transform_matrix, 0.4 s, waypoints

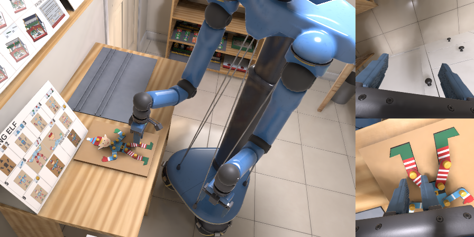R 506 -114 56, 6 2 -100, 80 60 6, 25. L 407 303 28, 3 1 -100, -26 97 0, 94. Base. Camera 964 578 1120, -47 -49 -74, -80 58 13
right matrix: -0.603 0.796 0.057 0.506 0.798 0.603 0.016 -0.114 -0.022 0.055 -0.998 0.056; gripper: 0.025
left matrix: -0.966 -0.259 0.027 0.407 -0.259 0.966 0.007 0.303 -0.028 -0.001 -1.000 0.028; gripper: 0.094
base: 0.000 0.000 0.000

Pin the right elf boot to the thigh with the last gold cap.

right matrix: -0.619 0.781 0.087 0.507 0.785 0.619 0.025 -0.115 -0.034 0.084 -0.996 0.064
left matrix: -0.966 -0.259 0.028 0.407 -0.259 0.966 0.007 0.303 -0.028 0.000 -1.000 0.028
